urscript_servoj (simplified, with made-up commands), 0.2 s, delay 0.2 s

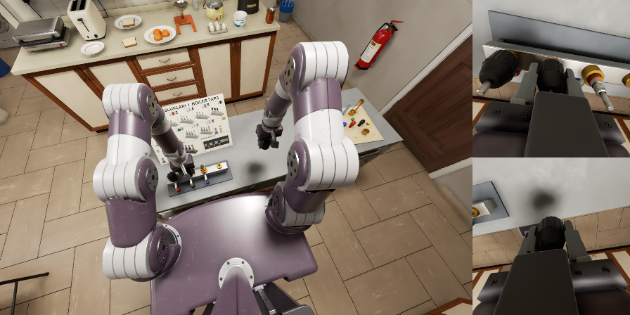R joints 12 12 39 105 0 23 -12, 371 -257 1048, 0 0 -100, 0 -100 0, 41. L joints -12 54 6 117 -4 3 17, 385 119 930, 0 0 -100, 1 -100 0, 42. Torso joints 858. Base. Camera 4 -18 1714, 45 -13 -89, -27 -96 0
right: servoj([0.2156, 0.2139, 0.6890, 1.8377, -0.0035, 0.4002, -0.2092])
right: rq_move(143)
left: servoj([-0.2146, 0.9469, 0.1035, 2.0435, -0.0682, 0.0469, 0.2905])
left: rq_move(140)
set_torso([0.858])
set_base([0.000, 0.000, 0.0000])

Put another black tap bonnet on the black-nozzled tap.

right: servoj([0.2156, 0.2110, 0.6891, 1.8402, -0.0033, 0.3999, -0.2093])
right: rq_move(152)
left: servoj([-0.2131, 0.9480, 0.1127, 2.0494, -0.0708, 0.0289, 0.2911])
left: rq_move(150)
set_base([0.000, 0.000, -0.0002])
